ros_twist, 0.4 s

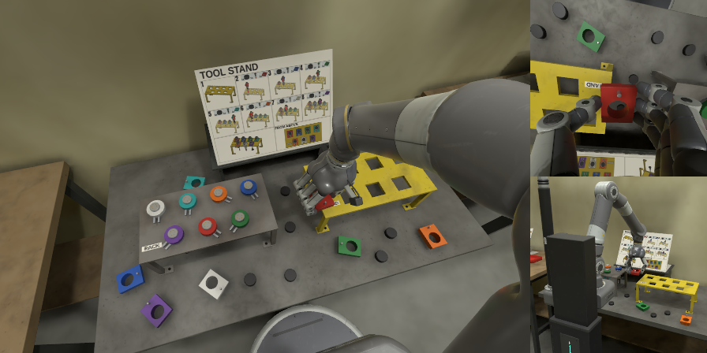R 498 -88 221, 2 4 -100, -8 100 4, 53, tips 0 -40 175, 30 36 178, 0 37 178, -30 37 178. Base. Camera 222 151 839, 52 -14 -84, -27 -96 0

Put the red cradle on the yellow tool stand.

twist: {linear: {x: 0.152, y: -0.118, z: -0.024}, angular: {x: 0.02, y: 0.00, z: -0.19}}
gripper: {position: 0.038}
thumb: {thumb_x: 0.000, thumb_y: 0.000, thumb_z: 0.000}
index: {index_x: 0.000, index_y: 0.000, index_z: 0.000}
middle: {middle_x: 0.000, middle_y: 0.000, middle_z: 0.000}
ring: {ring_x: 0.000, ring_y: 0.000, ring_z: 0.000}
cmd_vel: {linear: {x: 0.000, y: 0.000}, angular: {z: 0.000}}
